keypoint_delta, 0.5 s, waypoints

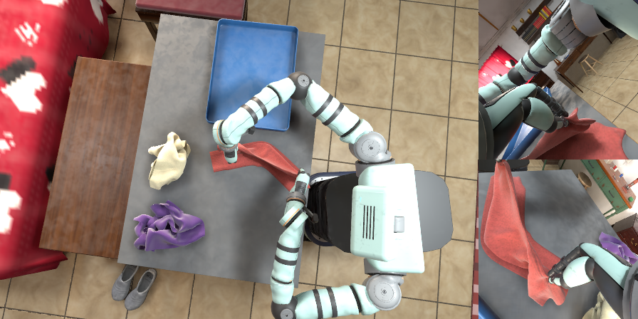R -26 1155 173, 1 93 37, -1 37 -93, 0, tips 11 33 105, 18 38 104, 2 40 106. L 221 1153 80, 10 93 36, -24 37 -90, 0, tips 11 -29 105, 18 -38 104, 4 -40 105. Base. Camera 2034, 0 99 12, 100 0 0

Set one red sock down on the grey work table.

R495532465494484527495488529t504523490i498488493m502493496 L488533465508489528507485526t504478491i498513494m500506496 B500500500
